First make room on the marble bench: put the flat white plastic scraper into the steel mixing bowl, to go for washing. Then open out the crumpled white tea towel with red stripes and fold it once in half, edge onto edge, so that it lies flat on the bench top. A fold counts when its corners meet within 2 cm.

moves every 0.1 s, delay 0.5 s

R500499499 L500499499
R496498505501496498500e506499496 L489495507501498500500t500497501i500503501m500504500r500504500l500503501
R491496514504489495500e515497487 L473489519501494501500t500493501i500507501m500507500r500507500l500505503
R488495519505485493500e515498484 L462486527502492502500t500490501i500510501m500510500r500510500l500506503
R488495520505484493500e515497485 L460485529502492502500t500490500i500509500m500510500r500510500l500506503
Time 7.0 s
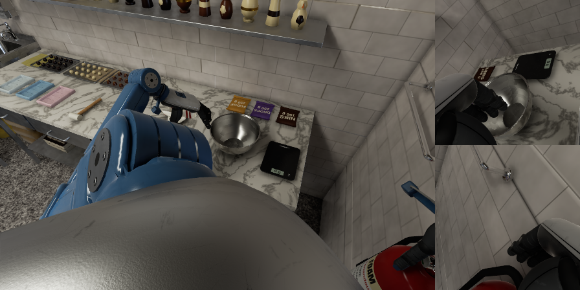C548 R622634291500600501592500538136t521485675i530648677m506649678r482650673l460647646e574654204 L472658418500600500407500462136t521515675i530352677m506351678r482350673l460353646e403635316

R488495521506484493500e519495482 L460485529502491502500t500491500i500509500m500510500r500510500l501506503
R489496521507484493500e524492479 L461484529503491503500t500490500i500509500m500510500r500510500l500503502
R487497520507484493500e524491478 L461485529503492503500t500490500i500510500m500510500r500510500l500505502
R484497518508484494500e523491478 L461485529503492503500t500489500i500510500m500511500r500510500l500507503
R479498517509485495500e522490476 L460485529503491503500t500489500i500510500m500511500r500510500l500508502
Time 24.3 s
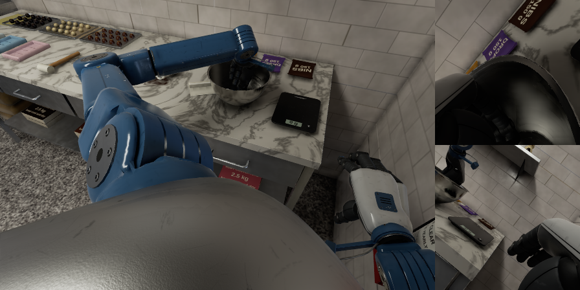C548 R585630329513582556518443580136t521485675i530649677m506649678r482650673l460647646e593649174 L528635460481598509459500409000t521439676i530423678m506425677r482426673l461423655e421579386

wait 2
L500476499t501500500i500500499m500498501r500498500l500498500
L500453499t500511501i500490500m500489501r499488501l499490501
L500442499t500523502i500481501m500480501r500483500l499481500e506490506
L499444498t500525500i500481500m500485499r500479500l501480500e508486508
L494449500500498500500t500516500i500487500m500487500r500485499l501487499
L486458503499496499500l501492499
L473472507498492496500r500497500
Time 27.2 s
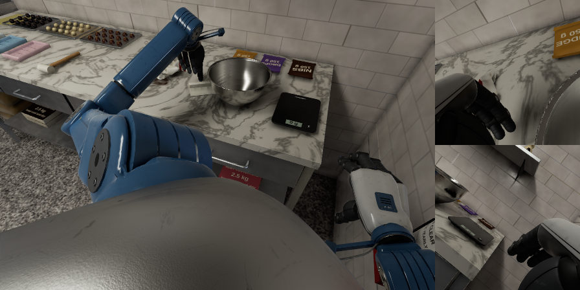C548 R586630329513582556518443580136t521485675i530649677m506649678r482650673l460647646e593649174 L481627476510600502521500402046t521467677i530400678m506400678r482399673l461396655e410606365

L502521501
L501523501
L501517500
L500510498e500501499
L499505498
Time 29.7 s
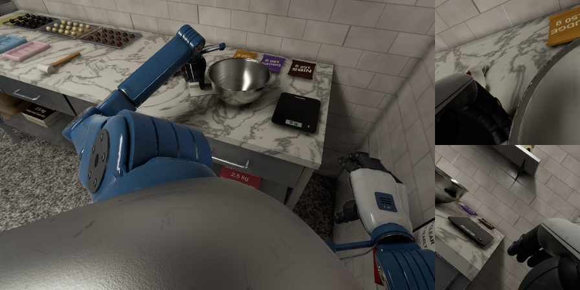C548 R585630329513582556518443580136t521485675i530649677m506649678r482650673l460647646e593649174 L482639477510599502521500402024t521458677i530413679m506412678r482413674l461413655e411609363

Lt501494498i500503499l501494500
Lt502485495i500508498m500504499r501502500
Lt503476491i499513496m500506498r501503499
L497499499t503473490i499514495m500507497r501504499
L491492502i499514495
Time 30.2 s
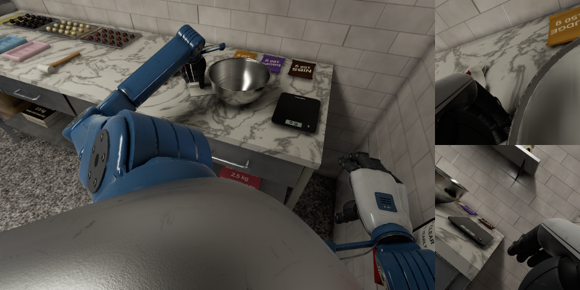C548 R585630329513582556518443580136t521485675i530649677m506649678r482650673l460647646e593649174 L482639477510599502521500402018t521452677i530413678m506412678r482411672l460421655e411609363

L484483505i499515495r500503499
L481474506
L481469506
L482463506e499486509
L485460505e499483511
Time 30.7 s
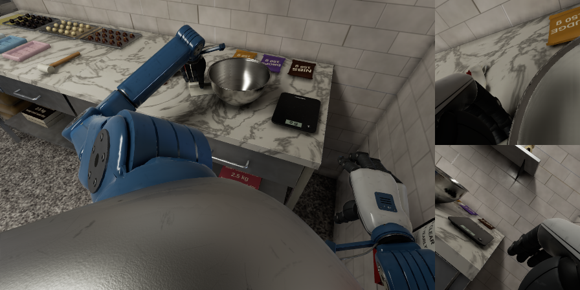C548 R585630329513582556518443580136t521485675i530649677m506649678r482650673l460647646e593649174 L482639477510599502521500402015t522449676i530414678m505413677r483413672l461415655e410609362

L489459504e501484512
L492461502e503486512
L495468501e504488511
L497479500e503491508
L499489499
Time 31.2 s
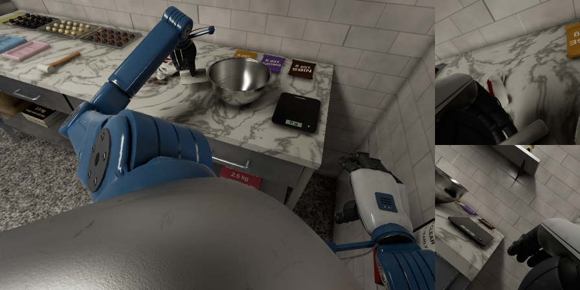C548 R586630329513582556518443580136t521485675i530649677m506649678r482650673l460647646e593649173 L472624481510599503521500402015t522449676i529414678m505413677r482413672l461415655e409606364

L499496499t501475491m501506498
hold
hold
L519488491500503500500
L539478484500507501500
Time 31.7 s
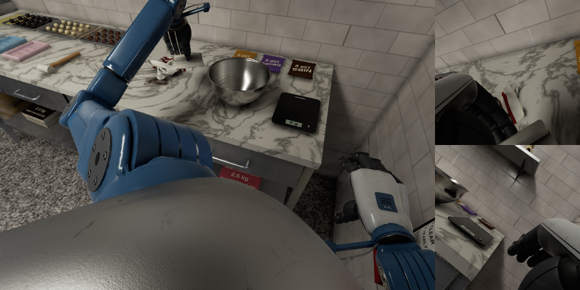C548 R586630329513582556518443580136t521485675i530649677m506649678r482650673l460647646e593649174 L469608482510599503521501402015t522449676i529414678m505413677r482413672l461415655e410599369

L549477481500509502500
L549485480500509502500e509483516
L550493480499509502500
L551497480499509502500
L552498479500510501500
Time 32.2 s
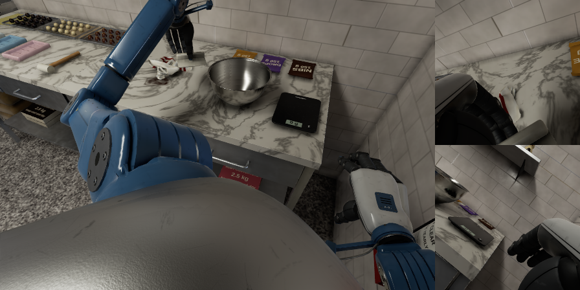C548 R586630329513582556518443580136t521485675i530649677m506649678r482650673l460647646e594649173 L475606480510599502518500402015t522449676i529414678m506413677r482413672l461415655e411598369

L552499479500509501500e512484515
L549500480499509500500e512481515
L546503481499508500500
L535514485500506500500
L523527489500504500500
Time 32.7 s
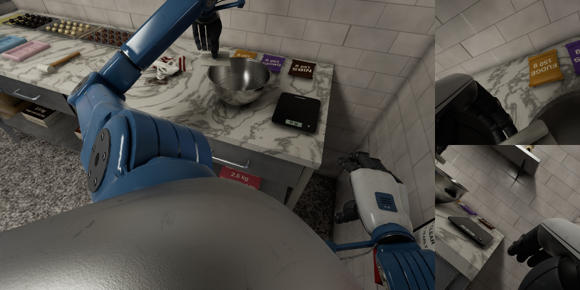C548 R585630329513582556518443580136t521485675i530649677m506649678r482650673l460647646e593649174 L501601470505600501502501400015t522449676i529414678m506413677r482413672l461415655e416591378

L510539494
L502545497500501498500e493510492
L499545498e491510491
L499539498e494509493
L499529498e497507495
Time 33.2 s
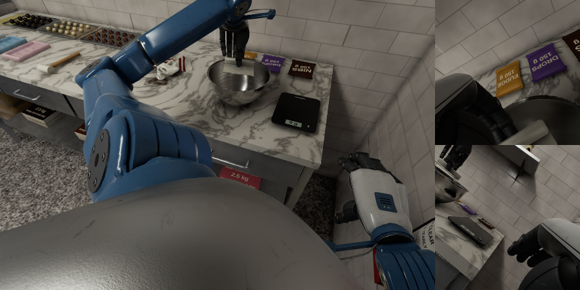C548 R585630329513582556518443580136t521485675i530649677m506649678r482650673l460647646e593649174 L524606462502600500488500401015t522449676i529414678m506413677r482413672l461415655e422583385

L499520498
L499512498
L499507498
L499504499
hold
